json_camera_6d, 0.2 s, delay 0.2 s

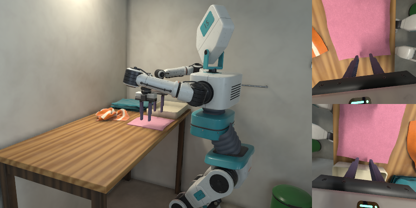R 16 44 1684, -4 97 23, -93 -13 36, 41. L -66 92 1488, -4 97 22, 93 12 -36, 42. Base. Camera 1290, 4 -97 -23
{"right": {"position": [0.016, 0.044, 1.684], "rotation": [-0.375, 0.202, -0.905, -0.926, -0.125, 0.356], "gripper": 0.041}, "left": {"position": [-0.066, 0.092, 1.488], "rotation": [0.373, -0.196, 0.907, 0.927, 0.116, -0.356], "gripper": 0.042}, "base": [0.000, 0.000, 0.000]}

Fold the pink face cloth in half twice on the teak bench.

{"right": {"position": [0.017, 0.068, 1.688], "rotation": [-0.375, 0.199, -0.905, -0.926, -0.123, 0.356], "gripper": 0.041}, "left": {"position": [-0.067, 0.111, 1.493], "rotation": [0.373, -0.198, 0.906, 0.927, 0.118, -0.356], "gripper": 0.042}, "base": [0.000, 0.000, 0.000]}
